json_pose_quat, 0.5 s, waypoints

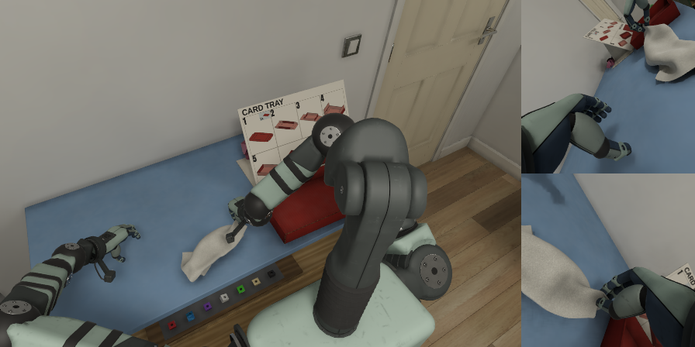R 496 -32 86, 11 -10 -99, 99 8 11, 1, tips 13 34 103, 19 48 105, 3 49 105, -11 43 102. L 563 279 75, 16 -20 -97, -62 74 -26, 58, tips 12 -5 105, 18 -76 106, 3 -76 106, -11 -75 102. Base. Camera -85 207 911, 62 -33 -71, -47 -88 0
{"right": {"position": [0.496, -0.032, 0.086], "rotation": [0.075, 0.678, 0.732, 0.003], "gripper": 0.001, "thumb": [0.013, 0.034, 0.103], "index": [0.019, 0.048, 0.105], "middle": [0.003, 0.049, 0.105], "ring": [-0.011, 0.043, 0.102]}, "left": {"position": [0.563, 0.279, 0.075], "rotation": [0.042, -0.339, 0.932, -0.122], "gripper": 0.058, "thumb": [0.012, -0.005, 0.105], "index": [0.018, -0.076, 0.106], "middle": [0.003, -0.076, 0.106], "ring": [-0.011, -0.075, 0.102]}, "base": [0.000, 0.000, 0.000]}

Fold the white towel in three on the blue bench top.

{"right": {"position": [0.509, -0.051, 0.060], "rotation": [0.077, 0.676, 0.731, 0.051], "gripper": 0.000, "thumb": [0.015, 0.054, 0.093], "index": [0.017, 0.035, 0.099], "middle": [0.004, 0.041, 0.102]}, "left": {"position": [0.552, 0.271, 0.082], "rotation": [0.042, -0.381, 0.919, -0.096], "gripper": 0.050, "thumb": [0.013, -0.009, 0.105], "index": [0.018, -0.071, 0.106], "middle": [0.003, -0.072, 0.106], "ring": [-0.011, -0.071, 0.102]}}
